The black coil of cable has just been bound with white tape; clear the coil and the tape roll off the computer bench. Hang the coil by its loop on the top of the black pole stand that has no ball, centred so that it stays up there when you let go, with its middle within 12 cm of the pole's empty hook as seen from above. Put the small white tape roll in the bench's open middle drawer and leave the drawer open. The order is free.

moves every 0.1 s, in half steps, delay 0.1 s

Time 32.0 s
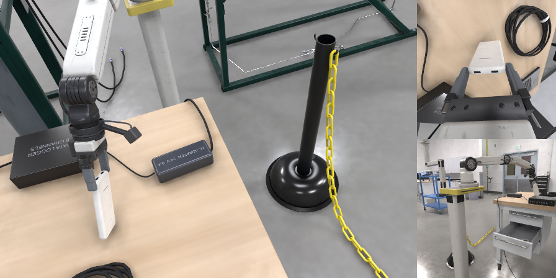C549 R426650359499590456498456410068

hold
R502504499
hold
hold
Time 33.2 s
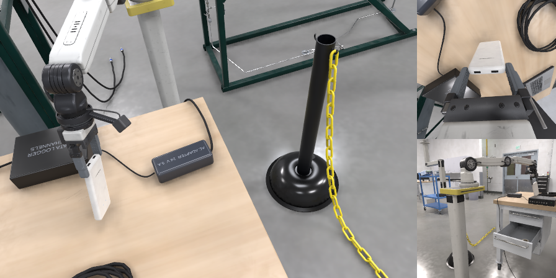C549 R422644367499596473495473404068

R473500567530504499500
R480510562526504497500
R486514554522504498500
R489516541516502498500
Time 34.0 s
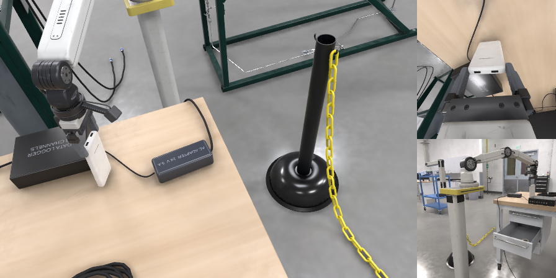C549 R416648386501600499491500400068

hold
R501502502501500502509
R501506502
R500508497
R499512496
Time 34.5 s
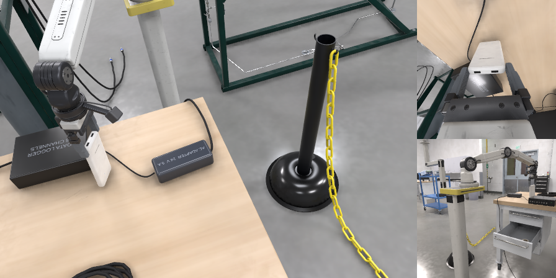C549 R416648386500600500491500400068

R499512493
R498512491
R498512491
R498510491
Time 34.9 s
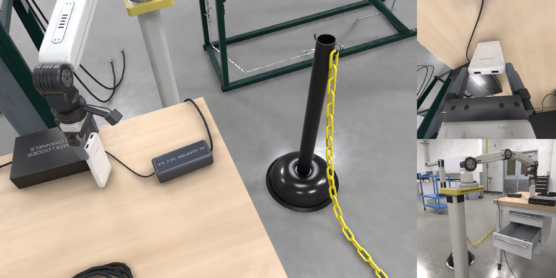C549 R416649384500600500491500400068

R498508494
hold
hold
hold
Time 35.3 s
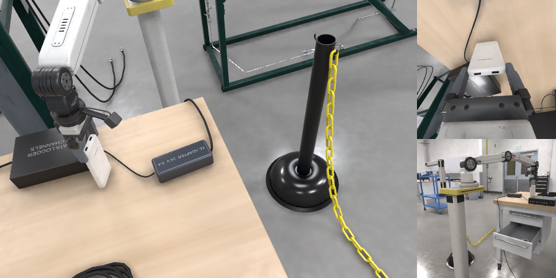C549 R416649383500600500491500400068

R500504500500500500490
R500502500
R501486494494500499500
R501470489487500500500
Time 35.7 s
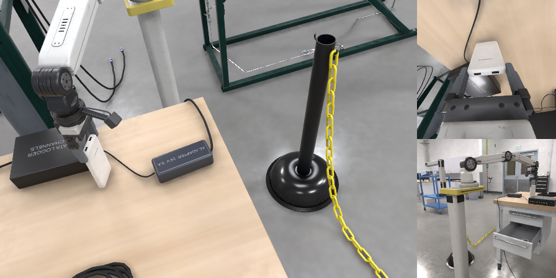C549 R416649383500600500491500400068

R505456481477500503500
R509456475470498503500
R513464465466498502500
R513478455464498503500
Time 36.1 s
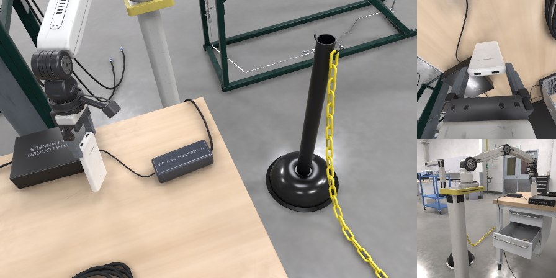C549 R417642378499598481492481402067

R515486448464496503500
R515490448464496503500
R515492445464496503500
R517496441464498503500
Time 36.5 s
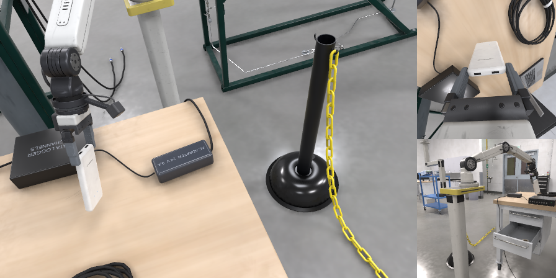C549 R420639367498590456494456410067

R517502441464498503500
R517508444466496502500
R516508446464496500500
R518510448463498501500
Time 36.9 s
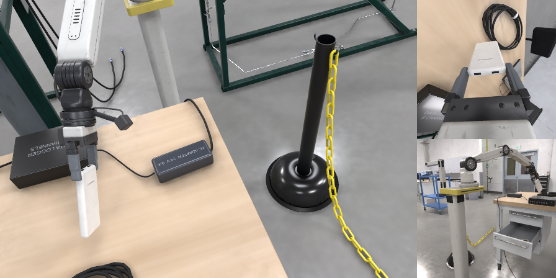C549 R424641355498576435497435424067

R516518446463498501500
R516526442466498502500
R512532447467498500500
R508534458470498501500
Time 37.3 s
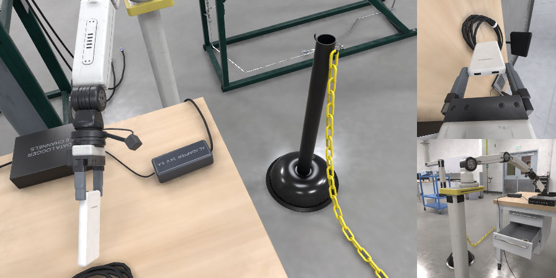C549 R427645343498556417499417444067

R502536470478500502500
R501536482488500501500
R500532490494500499500
R499526496
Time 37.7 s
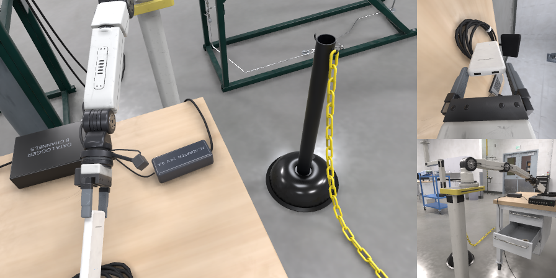C549 R428653337499545411499411455067

R498518501500500500500
R498512504
R499510506503500500500
hold
